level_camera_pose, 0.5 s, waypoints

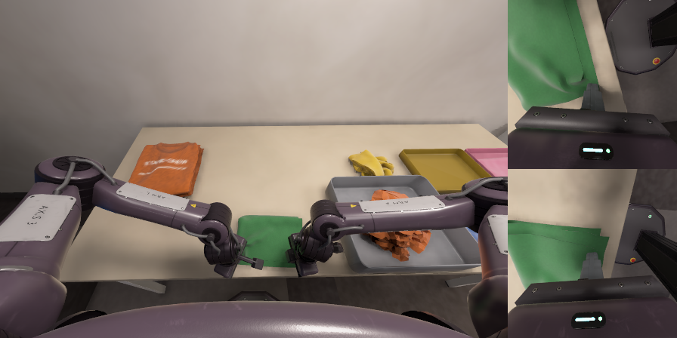R 135 664 156, -7 100 7, 17 8 -98, 0. L -55 665 157, 11 99 11, -41 15 -90, 0. Base. Head 0 50. Camera 681, 0 77 64, 100 0 0
R534666289493600507517508402000 L486666289511599511459515410000 B500500500 E500500

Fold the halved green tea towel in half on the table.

R537667289493600507517508402000 L486668289510599510459514410000
